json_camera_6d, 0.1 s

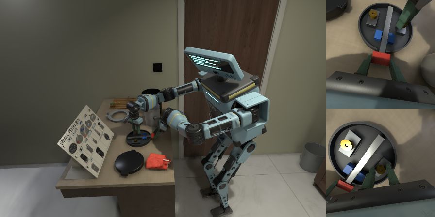R -199 169 1427, 5 86 50, -83 -25 50, 31. L -58 191 1395, -54 75 38, -7 -49 87, 49. Base. Camera 1773, -5 -87 -50
{"right": {"position": [-0.199, 0.169, 1.427], "rotation": [-0.558, 0.438, -0.705, -0.828, -0.248, 0.502], "gripper": 0.031}, "left": {"position": [-0.058, 0.191, 1.395], "rotation": [-0.840, -0.440, -0.319, -0.074, -0.488, 0.869], "gripper": 0.049}, "base": [0.000, 0.000, 0.000]}

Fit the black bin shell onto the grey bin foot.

{"right": {"position": [-0.200, 0.142, 1.416], "rotation": [-0.529, 0.446, -0.722, -0.847, -0.232, 0.477], "gripper": 0.031}, "left": {"position": [-0.057, 0.190, 1.396], "rotation": [-0.840, -0.440, -0.318, -0.071, -0.491, 0.868], "gripper": 0.039}, "base": [0.000, 0.000, 0.000]}
